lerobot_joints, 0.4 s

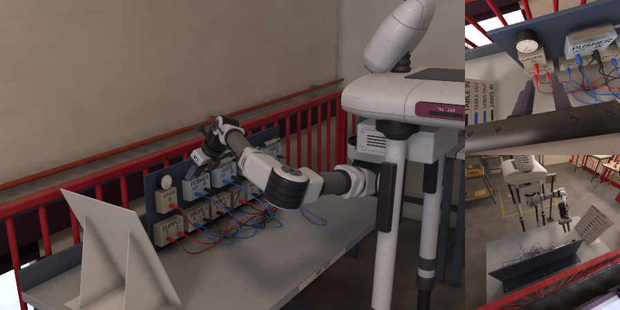R joints -87 99 74 117 98 67 -37, 753 188 279, 64 1 -77, 1 -100 0, 28. Torso joints 655. Base. Camera -361 1349 824, 61 -74 -29, -78 -62 -4
{"j1.pos": -86.6, "j2.pos": 99.0, "j3.pos": 74.2, "j4.pos": 117.3, "j5.pos": 97.6, "j6.pos": 66.5, "j7.pos": -36.9, "grip.pos": 26, "t1.pos": 654.7, "forward.pos": 0.0, "left.pos": 0.0, "turn_left.pos": 0.0}

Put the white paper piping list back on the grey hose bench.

{"j1.pos": -86.6, "j2.pos": 98.9, "j3.pos": 74.2, "j4.pos": 117.3, "j5.pos": 97.6, "j6.pos": 66.5, "j7.pos": -36.8, "grip.pos": 26, "t1.pos": 654.7, "forward.pos": 0.0, "left.pos": 17.6, "turn_left.pos": 0.0}
